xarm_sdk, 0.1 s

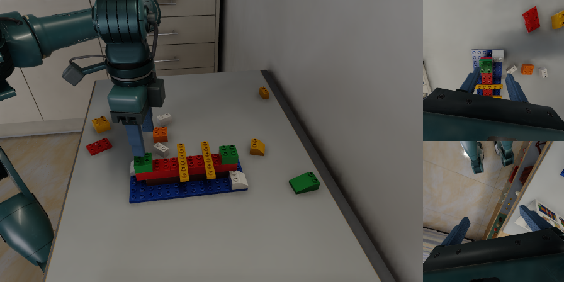R 351 -34 285, 0 0 -100, 0 100 0, 110. L 310 377 110, 0 0 -100, -68 73 0, 56. Base. Camera 691 183 463, -54 52 -66, 68 73 2
right.set_servo_cartesian([351.0, -33.9, 285.4, 180.0, 0.0, 180.0])
right.set_gripper_position(850)
left.set_servo_cartesian([310.4, 376.5, 110.2, 179.9, 0.1, -136.9])
left.set_gripper_position(436)
base.move(0.0, 0.0, 0.0)

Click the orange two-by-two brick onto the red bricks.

right.set_servo_cartesian([350.9, -33.9, 285.4, 180.0, 0.0, 180.0])
left.set_servo_cartesian([301.9, 385.8, 109.1, 179.9, 0.1, -145.0])
base.move(-0.1, -0.1, 0.0)
